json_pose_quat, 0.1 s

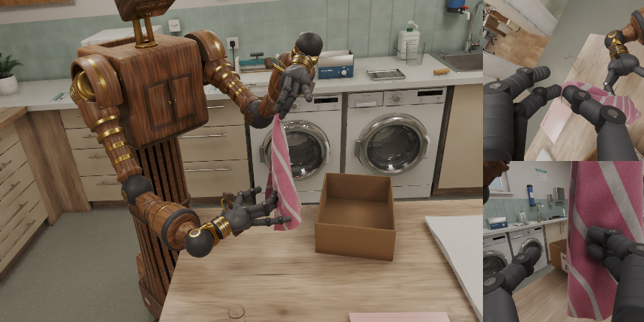R 635 -21 201, 7 98 18, 100 -7 0, 57, tips 0 -38 145, 23 37 147, 0 36 146, -23 103 129. L 690 3 453, 29 -79 -54, -75 17 -64, 0, tips 0 8 144, 23 -25 147, 0 -9 145, -23 -103 128. Camera 1355 -665 827, -69 55 -47, 65 75 -9
{"right": {"position": [0.635, -0.021, 0.201], "rotation": [0.522, -0.469, -0.438, -0.561], "gripper": 0.057, "thumb": [0.000, -0.038, 0.145], "index": [0.023, 0.037, 0.147], "middle": [0.000, 0.036, 0.146], "ring": [-0.023, 0.103, 0.129]}, "left": {"position": [0.690, 0.003, 0.453], "rotation": [0.084, 0.438, -0.761, 0.471], "gripper": 0.000, "thumb": [0.000, 0.008, 0.144], "index": [0.023, -0.025, 0.147], "middle": [0.000, -0.009, 0.145], "ring": [-0.023, -0.103, 0.128]}}

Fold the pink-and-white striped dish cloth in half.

{"right": {"gripper": 0.028, "thumb": [0.000, -0.019, 0.146], "index": [0.023, 0.036, 0.147], "middle": [0.000, 0.024, 0.147]}, "left": {"thumb": [0.000, 0.004, 0.143], "middle": [0.000, -0.003, 0.143], "ring": [-0.023, -0.104, 0.128]}}
